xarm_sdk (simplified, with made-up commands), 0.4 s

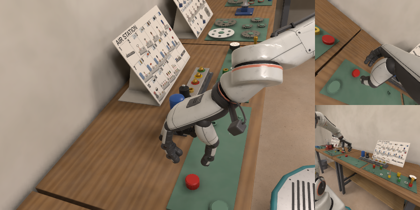R 553 365 93, 1 -1 -100, 100 0 1, 52, tips 21 30 177, 34 103 178, 9 103 178, -14 57 93, -30 55 85. Base. Camera 396 801 598, 38 -72 -58, -92 -37 -13
arm.set_servo_cartesian([553.3, 365.2, 92.6, 179.7, 0.4, 89.9])
arm.set_gripper_position(325)
arm.move_thumb(21.3, 29.6, 176.7)
arm.move_index(33.6, 102.9, 178.0)
arm.move_middle(8.8, 103.0, 177.7)
arm.move_ring(-13.8, 57.4, 93.4)
arm.move_little(-30.1, 55.4, 84.6)
base.move(0.0, 0.0, 0.0)

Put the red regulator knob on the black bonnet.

arm.set_servo_cartesian([546.8, 380.2, 56.1, 179.8, 0.1, 90.5])
arm.set_gripper_position(326)
arm.move_thumb(21.6, 29.3, 176.7)
arm.move_index(33.6, 102.9, 177.9)
arm.move_middle(8.7, 103.1, 177.6)
arm.move_ring(-13.9, 57.5, 92.7)
arm.move_little(-29.8, 55.3, 84.8)
base.move(-0.2, -0.2, 0.0)
